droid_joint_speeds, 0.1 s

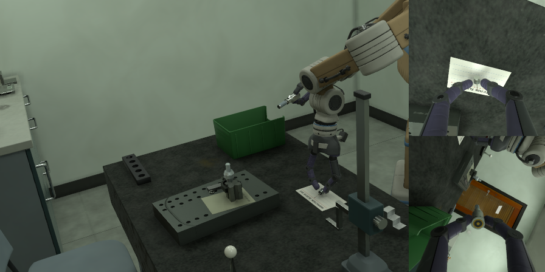R joints 47 5 -90 87 15 -16 22, 402 195 184, 45 89 -10, -34 28 90, 18, tips 0 -16 146, 0 19 146. L joints 85 72 -114 116 -65 -22 104, 280 459 27, 7 13 -99, -89 46 0, 14, tips 0 15 146, 0 -15 146. Torso joints 581. Camera 30 1615 698, 41 -83 -39, -91 -39 -13

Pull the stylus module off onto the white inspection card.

[0.00, 0.00, 0.00, 0.00, 0.00, 0.00, 0.00, 0.97, 0.000, 0.000, 0.000, 0.000, 0.000, 0.000, 0.45, 0.03, 0.34, 0.44, -0.61, 0.38, 0.47, 0.68, 0.000, 0.000, 0.000, 0.000, 0.010, -0.001, 0.000]
